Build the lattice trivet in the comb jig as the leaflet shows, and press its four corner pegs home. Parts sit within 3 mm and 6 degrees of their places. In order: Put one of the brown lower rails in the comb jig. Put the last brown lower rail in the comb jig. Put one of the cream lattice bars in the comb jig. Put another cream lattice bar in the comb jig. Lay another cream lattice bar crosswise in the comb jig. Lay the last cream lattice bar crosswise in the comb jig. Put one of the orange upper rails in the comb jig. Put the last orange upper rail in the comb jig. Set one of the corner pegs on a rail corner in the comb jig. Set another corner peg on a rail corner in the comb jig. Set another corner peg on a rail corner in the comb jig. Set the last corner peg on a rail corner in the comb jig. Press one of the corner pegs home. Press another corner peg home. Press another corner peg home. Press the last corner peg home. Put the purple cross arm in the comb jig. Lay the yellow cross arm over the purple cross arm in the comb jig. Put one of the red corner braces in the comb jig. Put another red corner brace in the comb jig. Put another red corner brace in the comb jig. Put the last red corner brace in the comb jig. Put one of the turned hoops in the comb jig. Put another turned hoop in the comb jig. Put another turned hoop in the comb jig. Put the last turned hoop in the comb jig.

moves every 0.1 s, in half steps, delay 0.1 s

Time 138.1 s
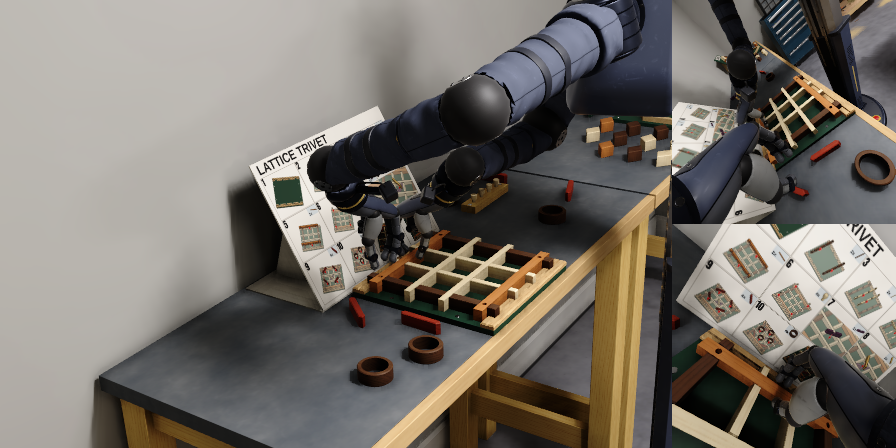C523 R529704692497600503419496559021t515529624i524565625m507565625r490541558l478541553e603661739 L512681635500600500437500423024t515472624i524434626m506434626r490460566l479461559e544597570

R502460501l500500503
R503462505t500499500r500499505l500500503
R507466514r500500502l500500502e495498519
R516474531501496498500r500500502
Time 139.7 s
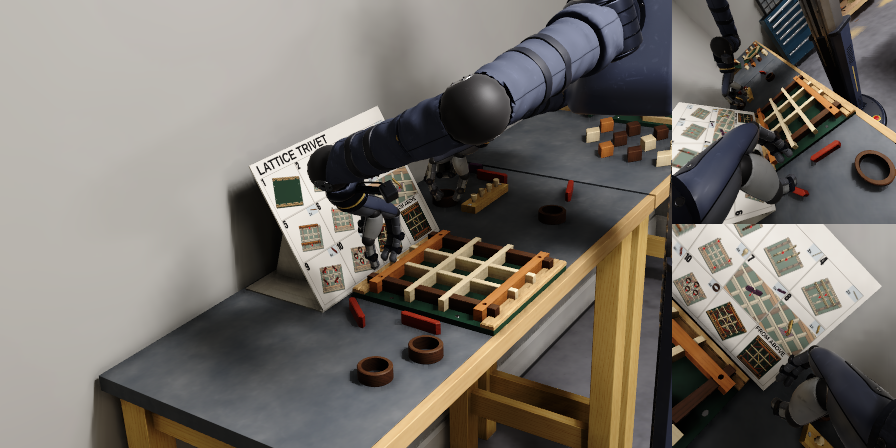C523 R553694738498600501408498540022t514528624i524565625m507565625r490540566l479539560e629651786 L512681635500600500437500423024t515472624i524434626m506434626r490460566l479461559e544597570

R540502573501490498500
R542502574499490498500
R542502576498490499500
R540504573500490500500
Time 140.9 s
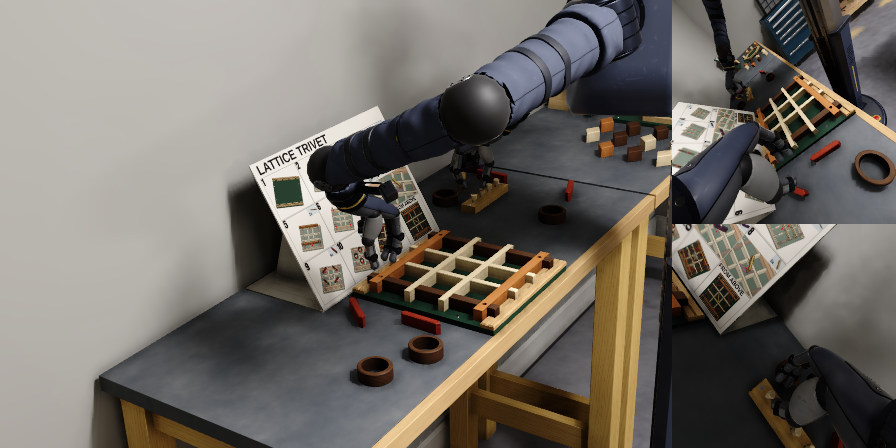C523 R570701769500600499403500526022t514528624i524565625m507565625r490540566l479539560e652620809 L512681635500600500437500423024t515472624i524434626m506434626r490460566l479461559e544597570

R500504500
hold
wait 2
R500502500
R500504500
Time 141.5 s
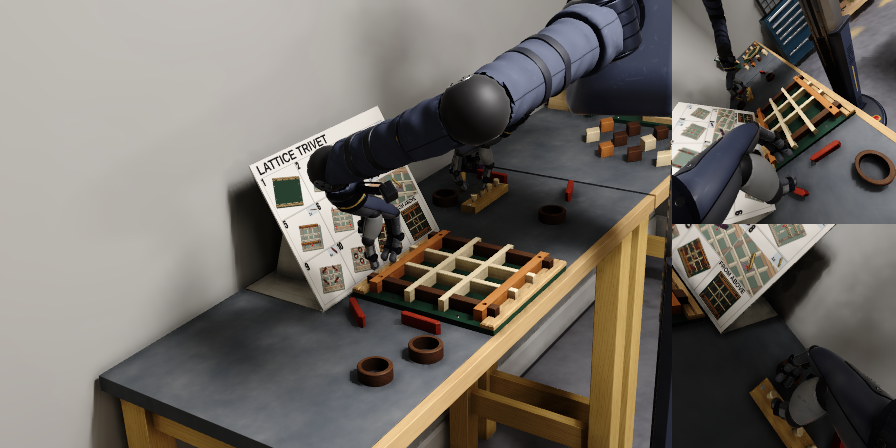C523 R570701769500600500403500526022t514528624i524565625m507565625r490540566l479539560e652620809 L512681635500600500437500423024t515472624i524434626m506434626r490460566l479461559e544597570

R501508498500498500500
R501512498
R501516498
R501516498
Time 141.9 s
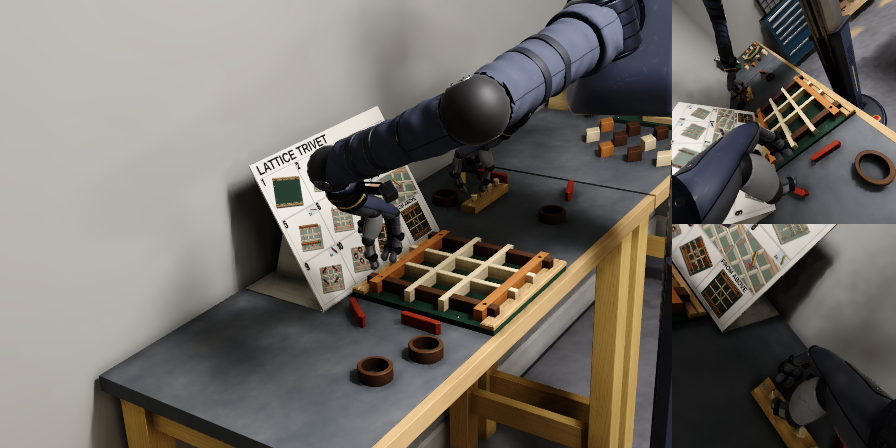C523 R570703768500600500403500525022t514528624i524565625m507565625r490540566l479539560e652621808 L512681635500600500437500423024t515472624i524434626m506434626r490460566l479461559e544597570

R501512498
R500510500
R500508500
R500504500
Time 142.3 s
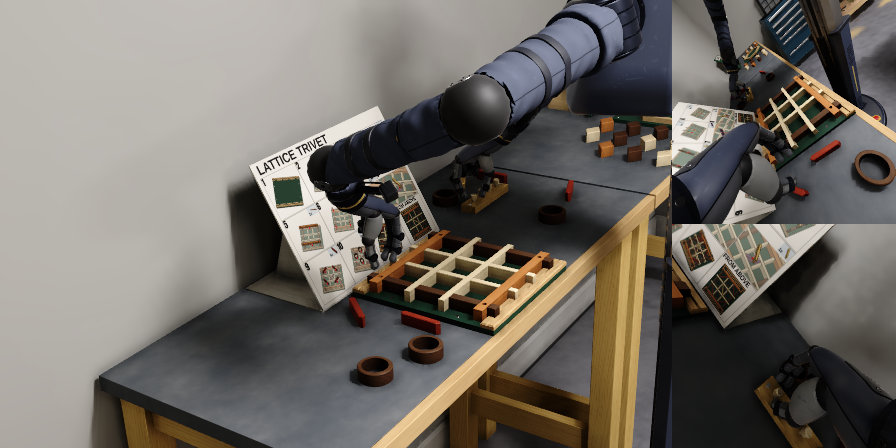C523 R570706768500600500403500525022t514528624i524565625m507565625r490540566l479539560e651623807 L512681635500600500437500423024t515472624i524434626m506434626r490460566l479461559e544597570

hold
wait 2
Rt501504500i500497500m500496500
hold
Ri500497500m500496500
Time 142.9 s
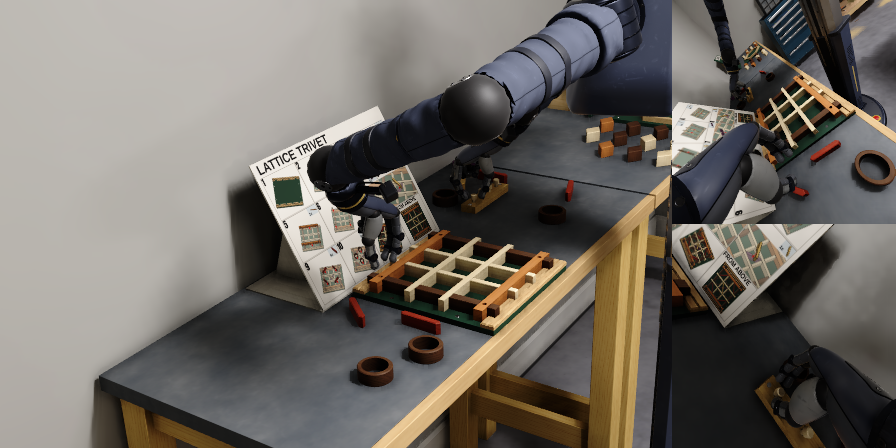C523 R570707768500600500403500525019t515530624i524564625m507564625r490540566l479539560e651624807 L512681635500600500437500423024t515472624i524434626m506434626r490460566l479461559e544597570

Rt500503500i500496500m500496500
Rm500496500
Rt500503500i500496500m500496500
Rt500503500i500496500m500497500
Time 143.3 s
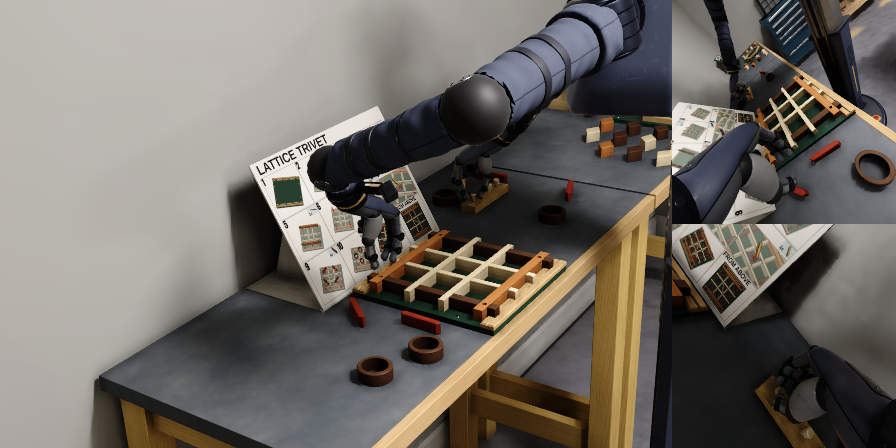C523 R569707768500600500403500525011t515533624i524560625m507559625r490540566l479539560e651624807 L512681635500600500437500423024t515472624i524434626m506434626r490460566l479461559e544597570

Rt500499500i500499500m499500500
Rt501509497i499497499m499495498r500500499l500500499
Rt501514495i499495498m499493496r500500497l500500497
Rt501513496i499496498l501500497
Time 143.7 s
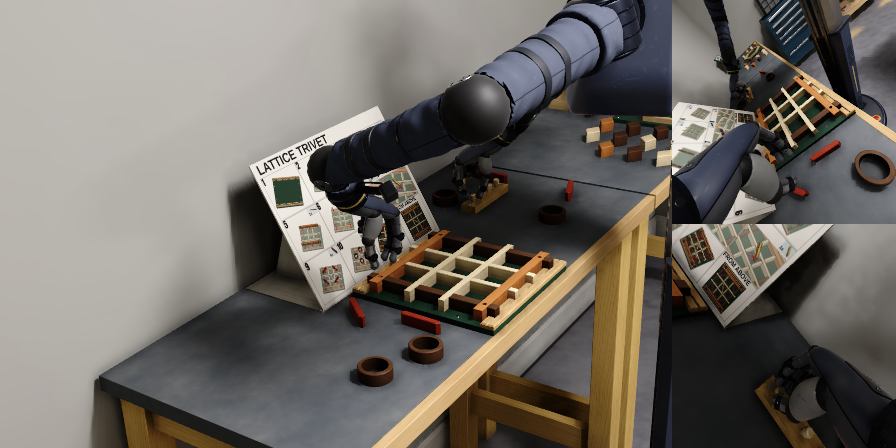C523 R569707768500600500403500525007t516535623i523557625m506557625r490540565l479539559e651624807 L512681635500600500437500423024t515472624i524434626m506434626r490460566l479461559e544597570

Rt501513495i499495497m500492496r500500497
Rt501516494i499494497m500491496r500500497l501501497
Rt501517493i499493497
Rt501518493i498492497m500489495r500500497
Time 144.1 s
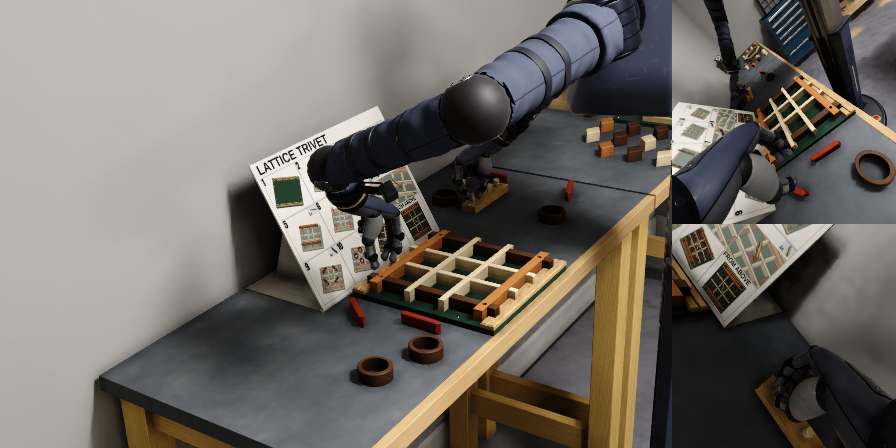C523 R570707768500600500403500525004t516537623i523556624m506557625r490540561l479539556e651624807 L512681635500600500437500423024t515472624i524434626m506434626r490460566l479461559e544597570

Rr500501497l500500498
R498496499l500500498
R498492499e495492505
R500486500t500517494i499492498r500501498l500501498e496488507
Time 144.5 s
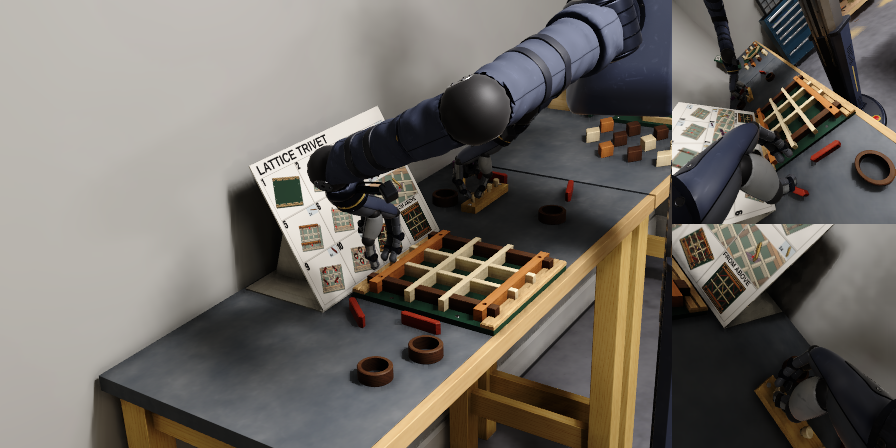C523 R569706768500600500403500525004t516537623i523556624m507557625r490541558l479540553e651624807 L512681635500600500437500423024t515472624i524434626m506434626r490460566l479461559e544597570

R500482500e500488506
R500482500t500516494i499493497m499490495r500501498e500490506
R500482500t500515494i499494497r500501499l500501499
R500484500t500513495i499495498m499491496
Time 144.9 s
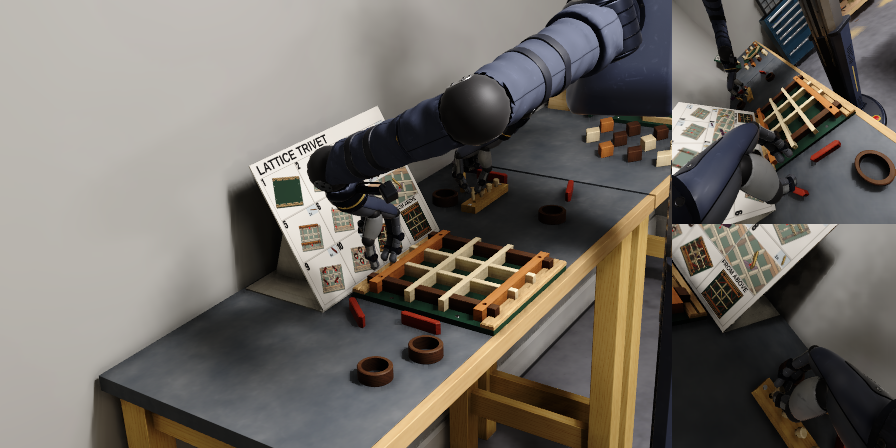C523 R569703768500600500403500525004t516537623i523555624m507557625r490542557l479541552e651621809 L512681635500600500437500423024t515472624i524434626m506434626r490460566l479461559e544597570

R500488500
R500492500
Rt499512496i499495498
hold
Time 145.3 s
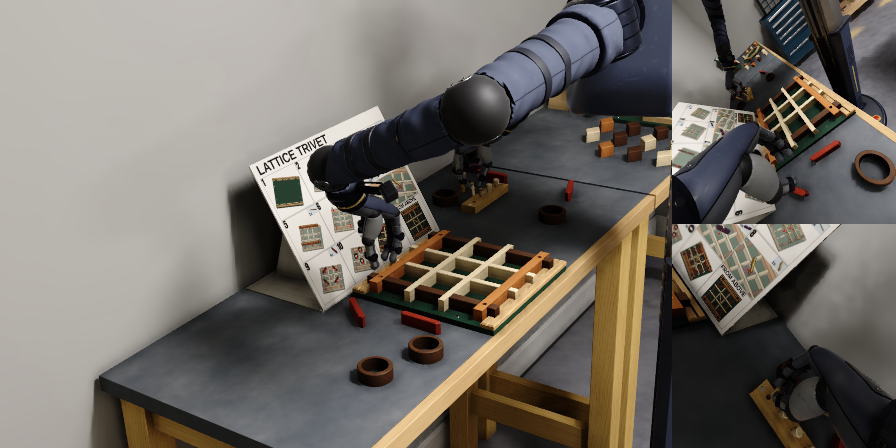C523 R569700768500600500403500525004t516537623i523556624m506557625r490542556l478542551e651620809 L512681635500600500437500423024t515472624i524434626m506434626r490460566l479461559e544597570

hold
hold
R502490494500498500500
R500478485500494500500
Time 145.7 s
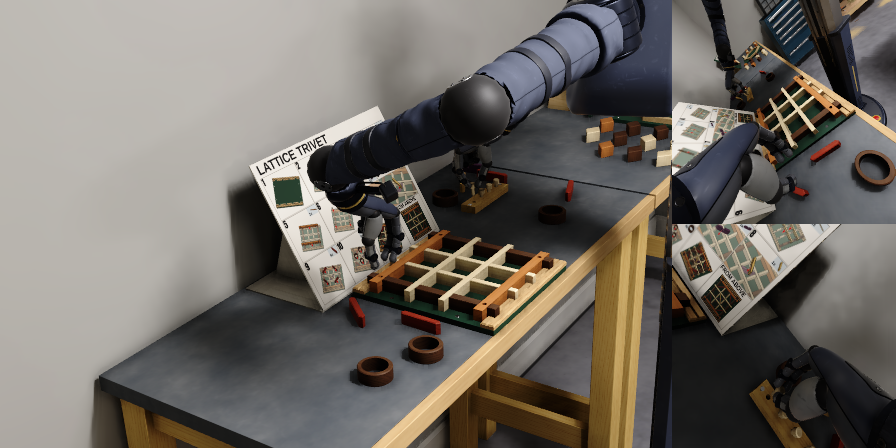C523 R569700768500600500403500525005t515536623i523555624m506557625r490542556l478542551e651620809 L512681635500600500437500423024t515472624i524434626m506434626r490460566l479461559e544597570

R493470471500490500500
R487470457500488500500
R476480442500486500500
R468492433500486500500
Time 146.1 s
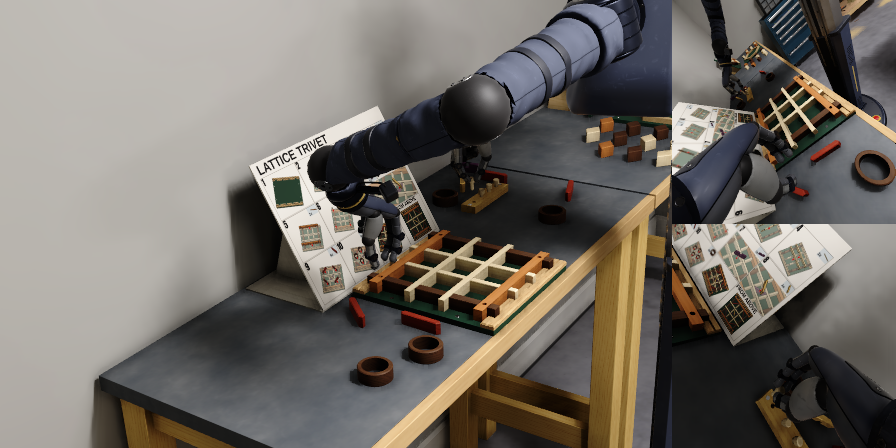C523 R567694760500600500401500517005t515536623i523555624m506557625r490542556l478542551e649620809 L512681635500600500437500423024t515472624i524434626m506434626r490460566l479461559e544597570

R465496430500484500500
R465496430500484500500
R465498430500484500500e450548470
R465498430500484500500e446544469
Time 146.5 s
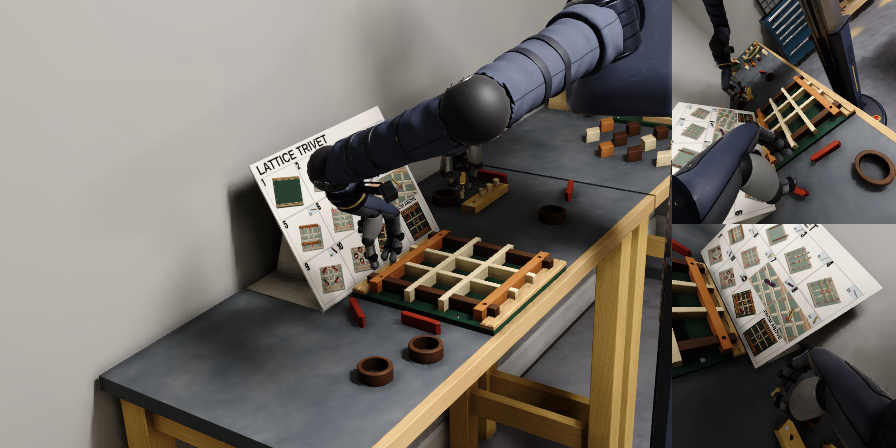C523 R560693745500600500400500505005t515536623i523555624m506557625r490542556l478542551e641633803 L512681635500600500437500423024t515472624i524434626m506434626r490460566l479461559e544597570

R465498430499484502500e447544465
R465498430499486502500e448542461
R465496430500486500500
R466496433500484500500
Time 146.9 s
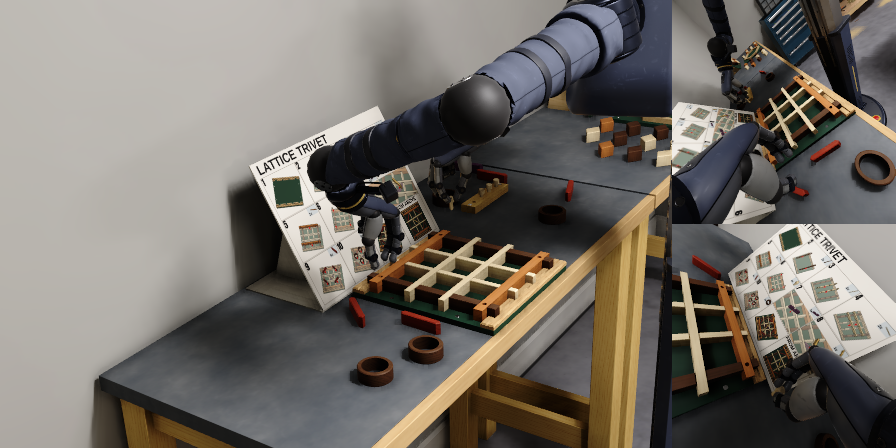C523 R552692729500600500400500494005t515536623i523555624m506557625r490542556l478542551e629643795 L512681635500600500437500423024t515472624i524434626m506434626r490460566l479461559e544597570

R469500438500484500500
R473504447500488500500
R482512466
R492520483498496499500
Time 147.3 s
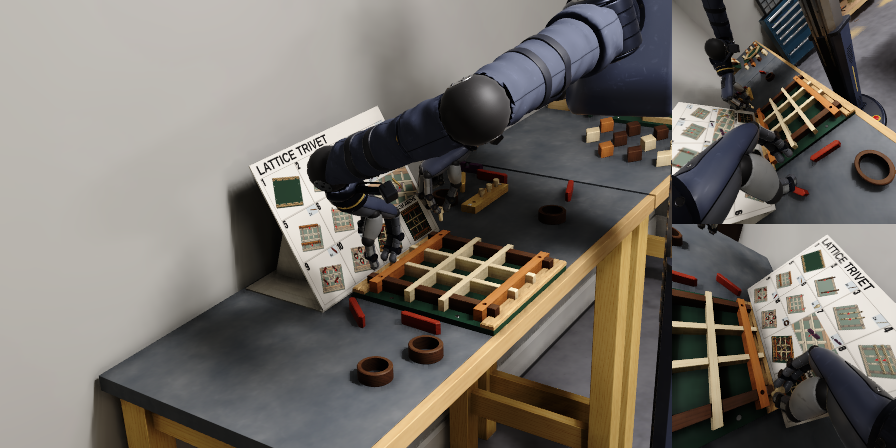C523 R546693716500600500401500483004t515536623i523555624m506557625r490542556l478542551e618649786 L512681635500600500437500423024t515472624i524434626m506434626r490460566l479461559e544597570

R500520494
R502518501499500502500i499497499
R502514501
R500510500
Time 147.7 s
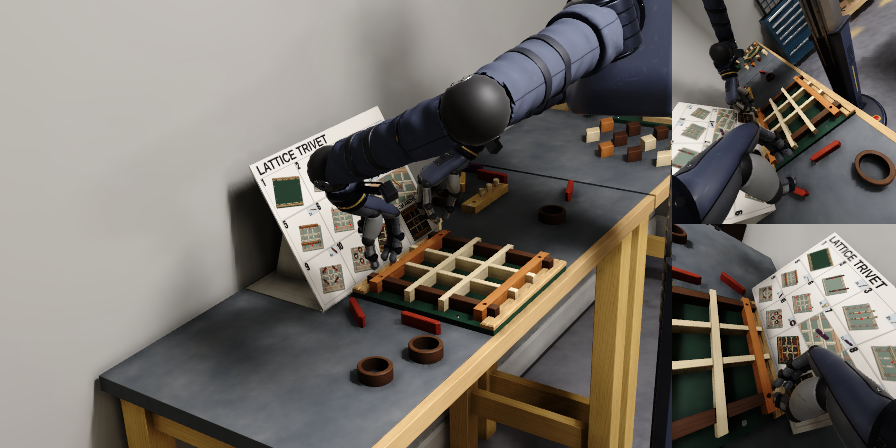C523 R545697715500600500402500482005t515536623i523555624m506557625r490542556l478542551e618650784 L512681635500600500437500423024t515472624i524434626m506434626r490460566l479461559e544597570

R500504500
hold
hold
R500502500t499514495i499495498
hold
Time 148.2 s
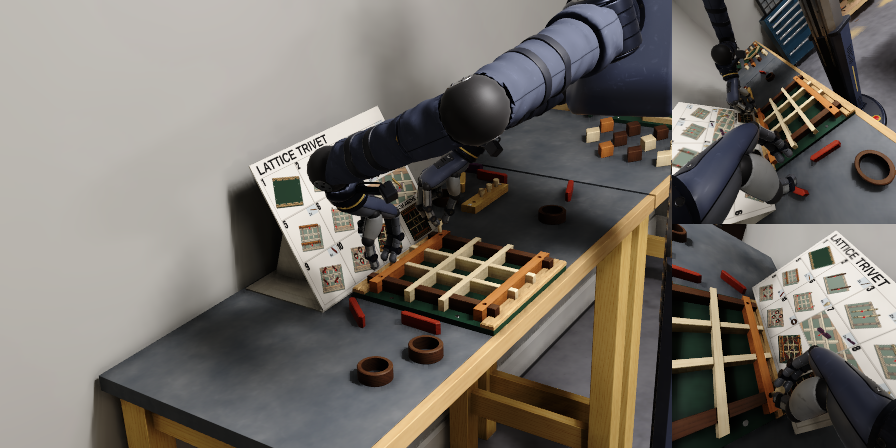C523 R545698715500600500402500482005t515536623i523556624m506557625r490542556l478542551e619651784 L512681635500600500437500423024t515472624i524434626m506434626r490460566l479461559e544597570

R502504499
R502506499
R500506500
R500506500
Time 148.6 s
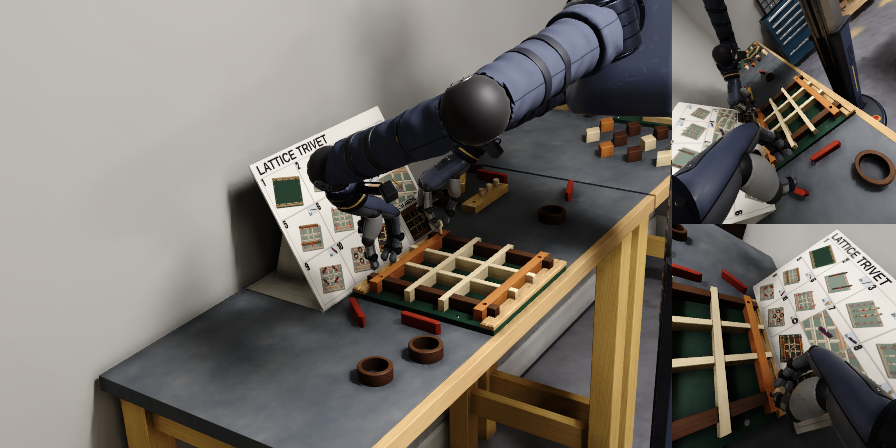C523 R545699715500600500402500482004t515537623i523555624m506557625r490542556l478542551e619651784 L512681635500600500437500423024t515472624i524434626m506434626r490460566l479461559e544597570

R500506500
R502506501
R502504501
R499504502
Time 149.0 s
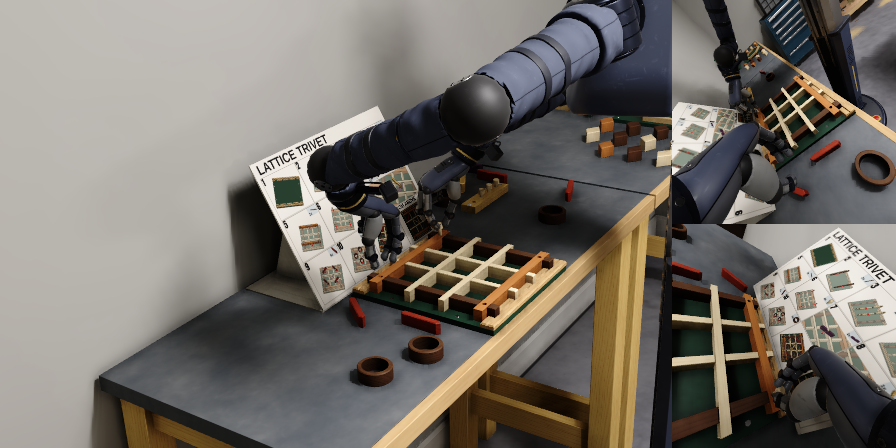C523 R545700715500600500402500482004t515537623i523555624m506557625r490542556l478542551e619651784 L512681635500600500437500423024t515472624i524434626m506434626r490460566l479461559e544597570

R499504502
R500504500
Rt500517494i499494498m499489495
Rt501519493i499493498m499488494
